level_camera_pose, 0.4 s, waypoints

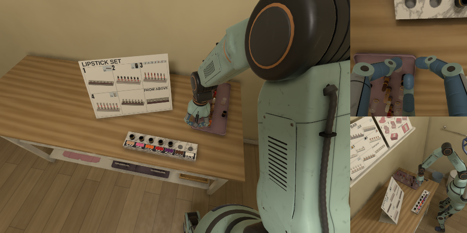R 98 631 395, 1 100 -2, -73 2 68, 24, tips 0 -20 146, 18 10 146, -17 10 146. Base. Head -3 56. Camera 746, 0 83 56, 100 0 0
R524658349501600498427502568024t500500500i500500500m500500500 B500500500 E500500

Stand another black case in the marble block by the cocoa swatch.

R559658371500600500427501568024i499500500
